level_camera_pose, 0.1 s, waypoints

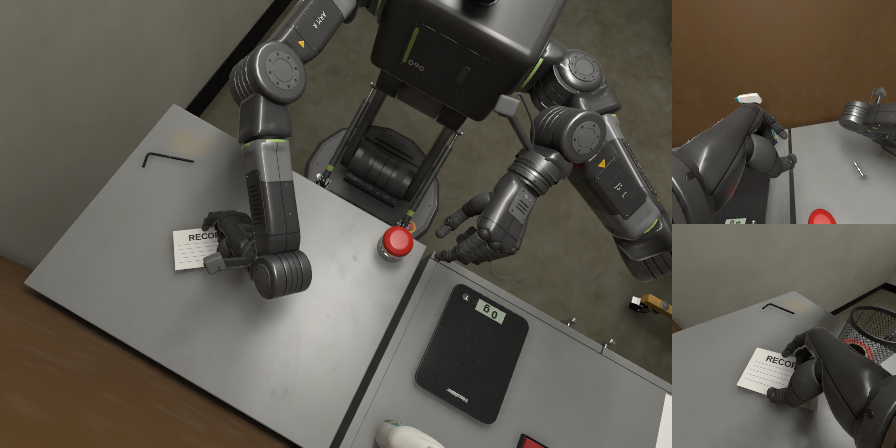R -125 826 231, -57 82 -8, -14 0 99, 37, tips 16 10 124, 16 80 126, 6 44 64, -9 41 57, -21 40 52. L 245 597 181, -53 83 -18, 22 34 91, 16, tips 15 -25 124, 15 -68 125, 6 -44 74, -10 -40 66, -22 -39 60. Camera 853, 13 94 32, 99 -14 0
R469707308443582492486500599037t500500500i500500500m500500500r500500500l500500500 L561649295447583482522534591016t500500500i500500500m500500500r500500500l500500500

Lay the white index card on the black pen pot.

R466688306444582486476500597022t501517498i501483498m500500499r499502499 L561649295447583482523534591015t500501500i499500500r500500499
